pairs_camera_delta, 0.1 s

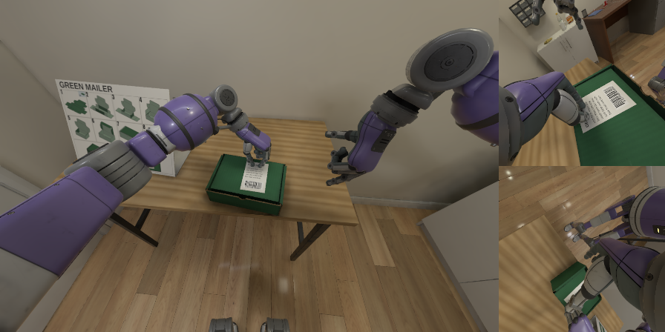R 193 -18 398, -39 8 92, -3 99 -10, 72, tips 15 -12 123, 15 106 123, 6 43 74, -10 41 66. L 24 -7 551, 0 72 69, -98 -15 15, 2, tips 15 -34 124, 16 -58 125, 6 -43 74, -10 -40 66. Base. Head 0 50. Camera 1308, 0 -64 -77

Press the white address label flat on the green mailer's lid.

R: position x=+0 y=+0 z=+0 grip=-1 thumb thumb_x=+0 thumb_y=+0 thumb_z=+0 index index_x=+0 index_y=+0 index_z=+0 middle middle_x=+0 middle_y=+0 middle_z=+0 ring ring_x=+0 ring_y=+0 ring_z=+0 | L: position x=-1 y=+0 z=-8 rotation rx=+0.0 ry=+0.1 rz=-0.1 thumb thumb_x=+0 thumb_y=-1 thumb_z=+0 index index_x=+0 index_y=+0 index_z=+0 middle middle_x=+0 middle_y=+0 middle_z=+0 ring ring_x=+0 ring_y=+0 ring_z=+0 | base forward=+0 left=+0 turn_left=+0.0
